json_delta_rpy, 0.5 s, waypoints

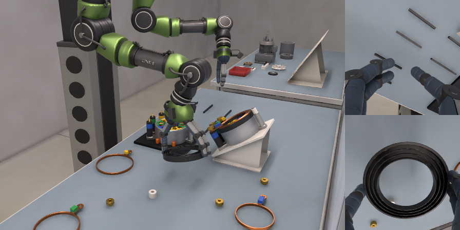R 310 -295 896, 17 -21 -96, 94 -27 23, 124, tips 0 -65 145, 12 76 145, -12 76 145. L 362 258 951, 0 0 -100, 22 -98 0, 26, tips 0 22 146, 12 -21 147, -12 -21 147. Base. Camera 488 -1136 1365, -22 90 -38, 97 24 0

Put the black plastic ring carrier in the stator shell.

{"right": {"position": {"x": -29.8, "y": 137.3, "z": 40.2}, "rotation": {"roll": 2.8, "pitch": 3.2, "yaw": -35.8}, "grip": 0.87, "thumb": {"thumb_x": 0.0, "thumb_y": 24.9, "thumb_z": 2.9}, "index": {"index_x": 0.0, "index_y": -19.2, "index_z": 6.0}, "middle": {"middle_x": 0.0, "middle_y": -19.2, "middle_z": 6.0}}, "left": {"position": {"x": 0.1, "y": -0.2, "z": 0.0}, "thumb": {"thumb_x": 0.0, "thumb_y": -0.1, "thumb_z": 0.0}, "index": {"index_x": 0.0, "index_y": -0.1, "index_z": 0.4}, "middle": {"middle_x": 0.0, "middle_y": -0.1, "middle_z": 0.6}}, "base": {"forward": 0.3, "left": 0.1, "turn_left": 0.0}}
